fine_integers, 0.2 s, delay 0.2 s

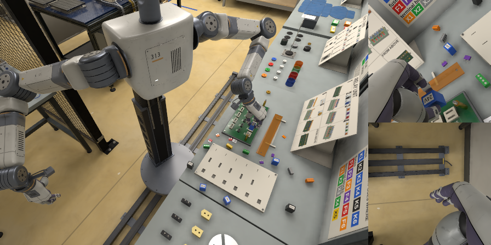R 61 -582 102, -66 24 -71, 67 -24 -70, 96, tips 15 -12 123, 21 106 124, 4 106 125, -13 107 122, -28 104 102. L 385 305 125, 2 3 -100, -95 -32 -2, 8, tips 15 -30 124, 16 -61 125, 7 -45 63, -10 -43 56, -22 -42 51. Base. Camera 672 -330 910, -51 37 -78, 61 79 -2
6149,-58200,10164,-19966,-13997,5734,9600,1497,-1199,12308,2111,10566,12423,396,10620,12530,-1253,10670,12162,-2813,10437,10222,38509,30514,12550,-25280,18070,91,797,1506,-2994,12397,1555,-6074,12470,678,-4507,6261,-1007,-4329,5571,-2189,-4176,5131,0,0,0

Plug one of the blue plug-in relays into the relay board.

6193,-58237,10135,-19960,-13995,5745,9600,1493,-1193,12310,2112,10562,12425,393,10616,12531,-1256,10666,12164,-2815,10434,10224,37424,31963,7641,-25515,17738,98,0,1624,-4336,12014,1794,-4870,12072,675,-4510,6253,-1019,-4358,5545,-2128,-4101,5155,-4,-1,-1
